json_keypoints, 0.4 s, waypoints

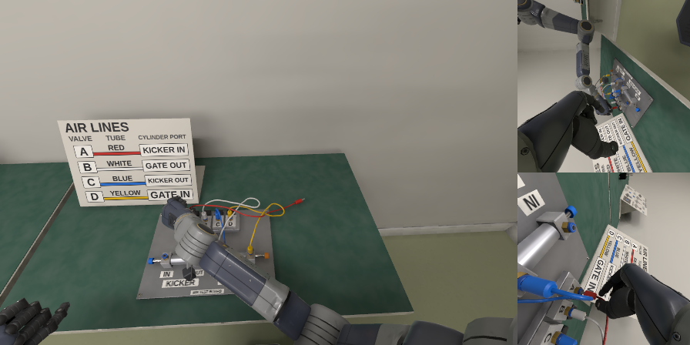R 510 191 105, 77 -18 -62, 23 97 1, 0, tips 15 36 125, 16 57 126, 6 43 74, -10 40 66, -21 39 59. L 227 384 225, 79 4 -62, -5 100 1, 41, tips 16 -8 124, 15 -85 125, 6 -44 74, -10 -40 66, -21 -39 60. Base. Camera 111 -2 696, 68 -3 -74, -5 -100 0
{"right": {"points": [417.7, 212.0, 178.7, 507.5, 181.0, 104.7, 512.1, 200.4, 104.9], "thumb": [14.7, 35.9, 124.7], "index": [15.9, 56.9, 126.1], "middle": [6.4, 43.3, 74.2], "ring": [-9.8, 40.5, 65.9], "little": [-21.0, 38.8, 59.3]}, "left": {"points": [132.8, 378.8, 298.8, 225.6, 414.3, 224.9, 228.6, 353.1, 224.5], "thumb": [15.5, -8.0, 124.2], "index": [15.4, -84.8, 125.2], "middle": [6.2, -43.8, 74.0], "ring": [-10.0, -40.0, 65.9], "little": [-21.2, -38.9, 59.6]}, "base": [0.0, 0.0, 0.000]}

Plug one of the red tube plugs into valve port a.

{"right": {"points": [417.5, 212.1, 172.9, 507.3, 181.1, 98.9, 511.9, 200.6, 99.0], "thumb": [15.0, 39.1, 123.3], "index": [16.6, 51.4, 124.3], "middle": [6.4, 43.5, 74.0], "ring": [-9.8, 39.5, 65.9], "little": [-21.0, 38.8, 60.3]}, "left": {"points": [132.6, 378.8, 298.8, 225.4, 414.3, 224.9, 228.3, 353.2, 224.6], "thumb": [15.5, -8.2, 124.2], "index": [15.4, -85.0, 125.2], "middle": [6.1, -43.9, 73.9], "ring": [-10.1, -40.1, 65.1], "little": [-21.0, -38.8, 59.6]}}
